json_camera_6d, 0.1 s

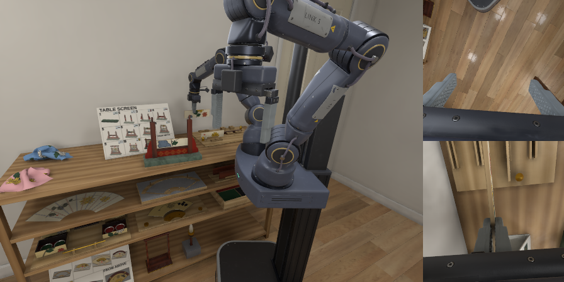R -121 -205 1439, -8 89 46, 41 45 -79, 5. L 56 -25 427, -3 93 36, 72 27 -64, 110. Base. Camera 544, 3 -93 -36
{"right": {"position": [-0.121, -0.205, 1.439], "rotation": [0.908, -0.126, 0.400, 0.412, 0.446, -0.795], "gripper": 0.005}, "left": {"position": [0.056, -0.025, 0.427], "rotation": [0.692, -0.240, 0.680, 0.721, 0.269, -0.639], "gripper": 0.110}, "base": [0.000, 0.000, 0.000]}

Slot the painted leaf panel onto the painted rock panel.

{"right": {"position": [-0.137, -0.215, 1.385], "rotation": [0.911, -0.122, 0.393, 0.405, 0.432, -0.806], "gripper": 0.001}, "left": {"position": [0.056, -0.025, 0.426], "rotation": [0.692, -0.240, 0.681, 0.721, 0.270, -0.638], "gripper": 0.110}, "base": [0.000, 0.000, 0.000]}
